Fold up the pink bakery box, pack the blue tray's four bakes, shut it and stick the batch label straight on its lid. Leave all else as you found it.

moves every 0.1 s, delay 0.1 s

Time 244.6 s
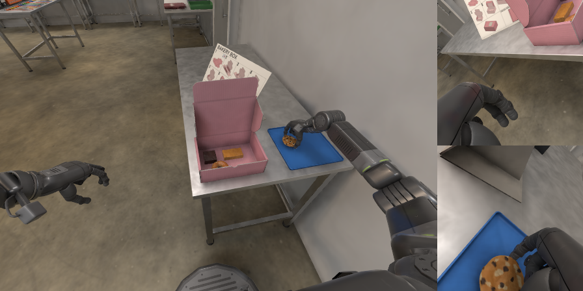C546 R583643394500600500471500596044t515508625i515589626m506545563r490543556l478542551e606592295 L414611313504600508461508408041t515481625i524425625m506425626r490460566l479460559e363560220 E488546

R501496497
R501496497
R501496497
R501496498
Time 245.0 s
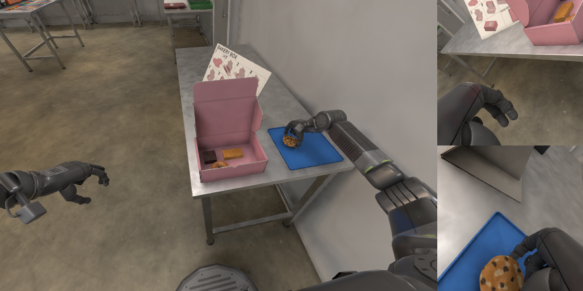C546 R583642393500600500471500596044t515508625i515589626m506545563r490543556l478542551e607592295 L414611313504600508461508408041t515481625i524425625m506425626r490460566l479460559e363560220 E488546

hold
hold
hold
R500491499
R499481499
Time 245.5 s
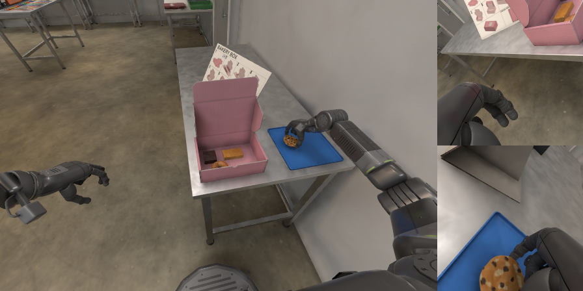C546 R583641393500600500471500596044t515508625i515589626m506545563r490543556l478542551e608591294 L414611313504600508461508408041t515481625i524425625m506425626r490460566l479460559e363560220 E488546

R498468498500499500500
R494463494500496500500
R483464482500488500500
R470470468499480500500
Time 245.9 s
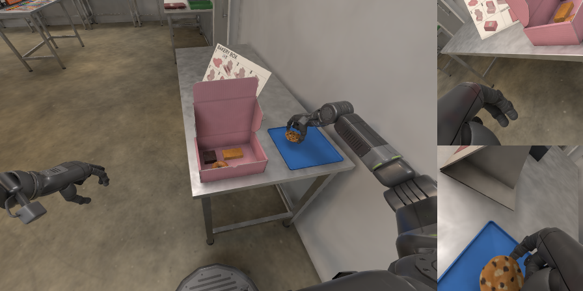C546 R582630391500600501467499595044t514508625i515589626m506545563r490543556l478542551e611587293 L414611313504600508461508408041t515481625i524425625m506425626r490460566l479460559e363560220 E488546

R460476458499474500500e516488487
R456478455500472500500
R453481454500470501500
R451483454499470501500
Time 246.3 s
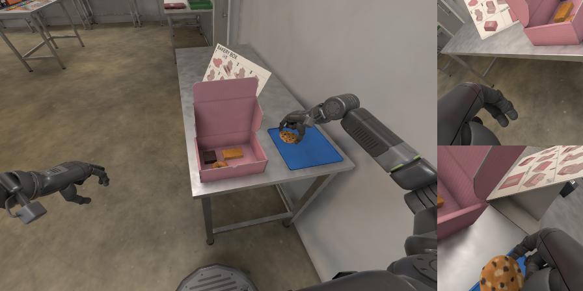C546 R569621378501600501441500581044t514508625i515589626m506545563r490543556l478542551e616584290 L414611313504600508461508408041t515481625i524425625m506425626r490460566l479460559e363560220 E488546

R448485458499469501500
R445489464499469500500
R441494477499470500500
R440501489499471500500
